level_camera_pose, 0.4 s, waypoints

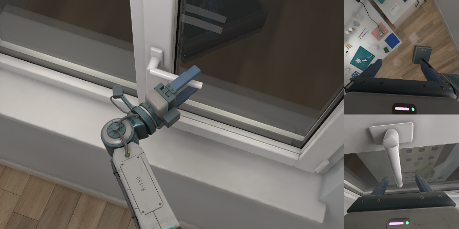R 74 967 499, 74 0 67, 0 -100 0, 75. L -1173 837 -236, 0 100 0, 90 0 44, 110. Camera 2442, 3 92 40, 100 -3 0
R518742375574500567500400500075 L207709191500600500590500544110

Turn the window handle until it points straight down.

R518743376574500567500400500018
